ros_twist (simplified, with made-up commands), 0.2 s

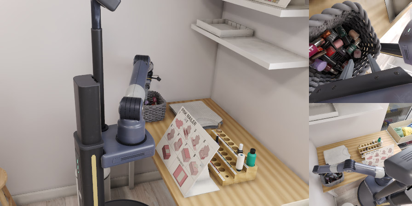R 354 451 139, -27 -47 -84, -34 -77 54, 44. Base. Camera -482 -1271 1034, 42 80 -44, 89 -45 4

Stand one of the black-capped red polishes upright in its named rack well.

twist: {linear: {x: -0.001, y: 0.002, z: -0.071}, angular: {x: 0.02, y: 0.00, z: 0.02}}
gripper: {position: 0.044}
cmd_vel: {linear: {x: 0.000, y: 0.000}, angular: {z: 0.00}}
